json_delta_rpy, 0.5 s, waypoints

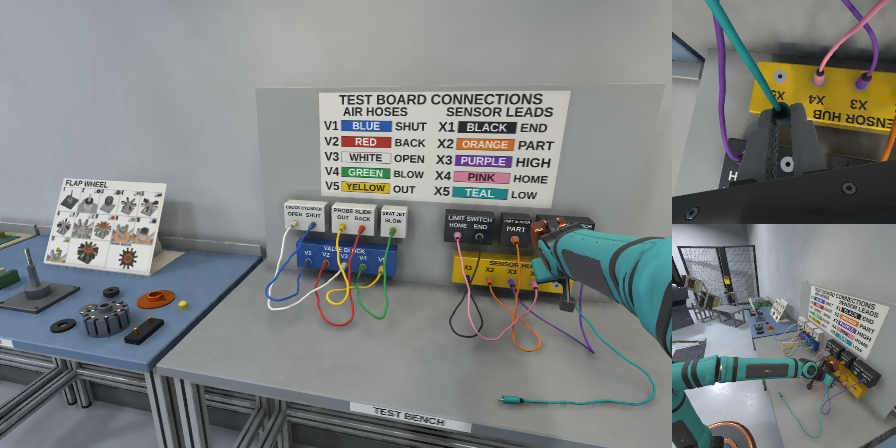R 770 -137 139, 75 -28 -59, 10 94 -33, 12. Base. Camera -131 249 563, 94 14 -33, 14 -99 -1

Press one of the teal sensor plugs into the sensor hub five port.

{"arm": {"position": {"x": 51.6, "y": -31.7, "z": -69.3}, "rotation": {"roll": -1.1, "pitch": 0.0, "yaw": -1.3}, "grip": 0.00}, "base": {"forward": 0.0, "left": 0.2, "turn_left": 0.0}}
